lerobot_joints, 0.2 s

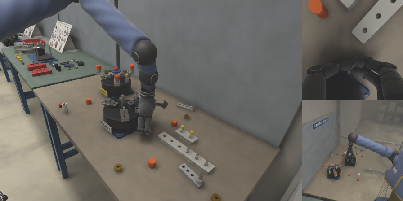R joints 114 8 110 112 60 14 -43, 501 -724 15, 1 0 -100, -97 -24 -1, 0, tips 0 -12 158, 15 9 158, -15 10 159. Torso joints 573. Base. Camera -124 -973 540, 82 30 -48, 37 -93 5
{"j1.pos": 114.2, "j2.pos": 8.0, "j3.pos": 109.6, "j4.pos": 111.8, "j5.pos": 60.3, "j6.pos": 13.6, "j7.pos": -43.1, "grip.pos": 0, "thumb_x.pos": 0.0, "thumb_y.pos": -12.3, "thumb_z.pos": 157.7, "index_x.pos": 15.2, "index_y.pos": 8.7, "index_z.pos": 158.4, "middle_x.pos": -15.2, "middle_y.pos": 10.0, "middle_z.pos": 159.3, "t1.pos": 572.8, "forward.pos": 0.0, "left.pos": 0.0, "turn_left.pos": 0.0}

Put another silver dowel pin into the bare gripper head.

{"j1.pos": 114.8, "j2.pos": 7.7, "j3.pos": 109.0, "j4.pos": 111.9, "j5.pos": 60.6, "j6.pos": 14.4, "j7.pos": -43.1, "grip.pos": 0, "thumb_x.pos": 0.0, "thumb_y.pos": -11.4, "thumb_z.pos": 157.0, "index_x.pos": 15.2, "index_y.pos": 8.7, "index_z.pos": 158.3, "middle_x.pos": -15.2, "middle_y.pos": 8.6, "middle_z.pos": 158.9, "t1.pos": 572.8, "forward.pos": -0.1, "left.pos": 0.0, "turn_left.pos": 0.0}
